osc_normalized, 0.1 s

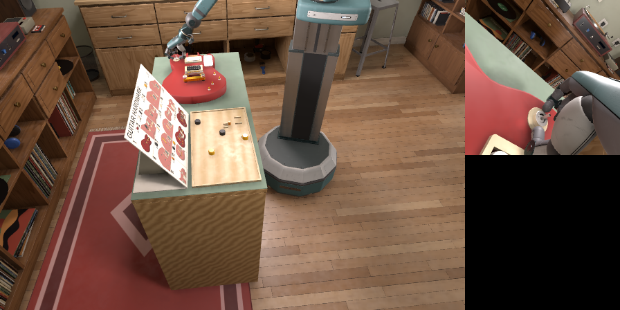R 173 -705 903, -5 -1 -100, 21 -98 0, 15, tips 16 26 106, 17 68 108, 7 44 64. Base. Camera 1562 -25 1728, -67 -19 -72, -25 97 -2

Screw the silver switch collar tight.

[0.000, 0.000, 0.000, 0.000, 0.000, 0.000, 0.84, 0.000, 0.000, 0.000, 0.000, 0.000, 0.000, 0.000, 0.000, 0.000, 0.000, 0.000, 0.000]
